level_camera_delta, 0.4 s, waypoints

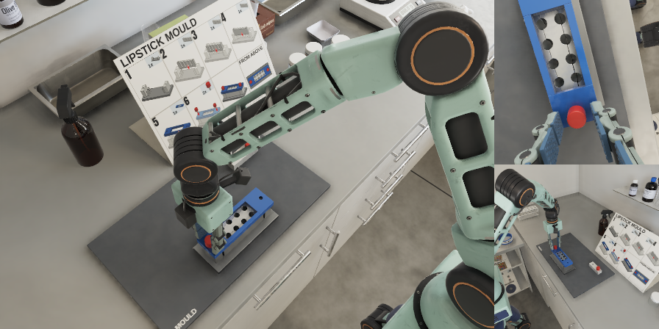R -76 780 375, 0 100 0, 72 0 -70, 37. Base. Camera 1785, 0 81 58, 100 0 0

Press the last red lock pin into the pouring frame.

R502480503500500500500
